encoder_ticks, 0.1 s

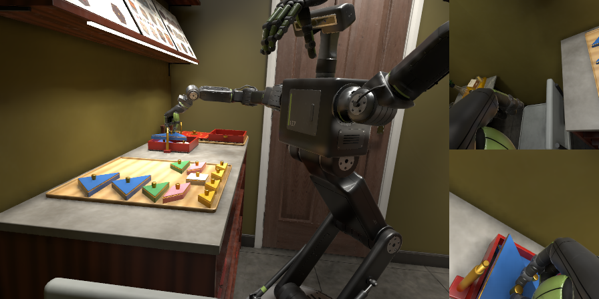R joints 105 97 -103 88 68 -60 35, 403 -652 964, 1 1 -100, 79 -62 0, 1, tips 17 36 124, 18 58 125, 7 45 63, -10 43 56, -22 42 51. L joints 7 130 38 113 122 -78 43, 342 253 1276, 0 0 -100, -100 0 0, 96, tips 15 12 123, 21 -106 124, 4 -106 125, -13 -107 122, -28 -104 102. Torso joints 401. Base. Camera 705 789 1196, -38 -90 -22, -93 38 4
3240,3150,881,3053,2826,1366,2446,1,17,36,124,18,58,125,7,45,63,-10,43,56,-22,42,51,2128,3531,2483,3329,3440,1155,2533,96,15,12,123,21,-106,124,4,-106,125,-13,-107,122,-28,-104,102,401,0,0,2048

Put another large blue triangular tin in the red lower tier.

3238,3162,877,3045,2854,1399,2413,0,20,59,114,21,34,114,7,45,63,-10,43,56,-21,42,51,2128,3531,2483,3329,3440,1155,2534,96,15,12,123,21,-106,124,4,-106,125,-13,-107,122,-28,-104,102,401,0,0,2048
